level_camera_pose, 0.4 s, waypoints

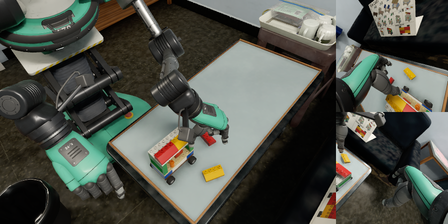R -166 438 200, 0 100 0, 77 0 -64, 53, tips 15 0 124, 15 93 125, 6 44 74, -10 40 66, -21 39 60. L 67 524 338, -8 100 0, -99 -8 -11, 53, tips 15 0 124, 15 -93 127, 6 -44 74, -10 -40 66, -22 -39 60. Camera 699, -6 76 65, 100 8 0
R458609300500600500577500436053t500500500i500500500m500500500r500500500l500500500 L517631335492600500401492489053t500500500i500500500m500500500r500500500l500500500

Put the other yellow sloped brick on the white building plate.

Ri500501500m500500499r500500499 L522649332500600500405500467054t499500500i500495498l500500499
